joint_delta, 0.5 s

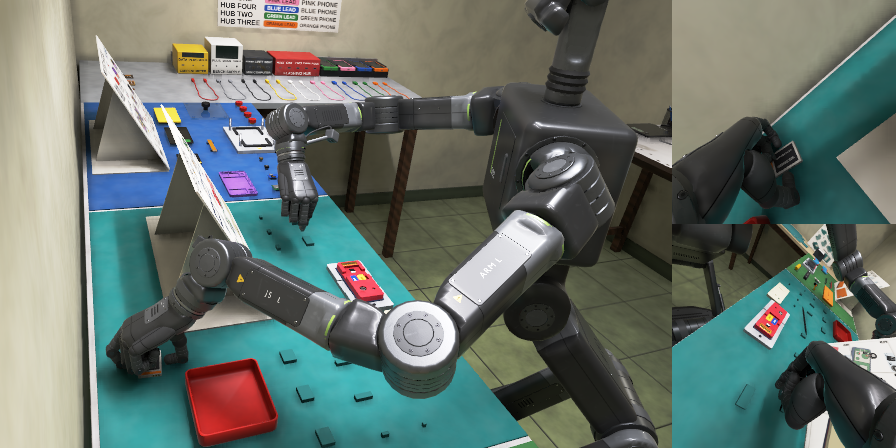R joints 73 28 -73 83 106 -81 -69, 446 -52 60, 0 -1 -100, -50 87 -1, 0, tips 21 44 80, 18 47 124, 6 44 75, -10 40 66, -23 38 60. L joints 54 46 -52 80 34 -68 54, 604 366 -4, 0 0 -100, -91 -41 0, 25, tips 16 -19 107, 17 -74 107, 7 -43 74, -10 -40 66, -21 -39 59. Torso joints 278. Base. Camera 306 993 634, 6 -88 -47, -99 -13 12

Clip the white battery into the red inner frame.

Rt500501500i500501500m500500500r500500500l500500500 L499500500500500501500492t501495500i501508500m500500500r500500500l500500500 B500500500
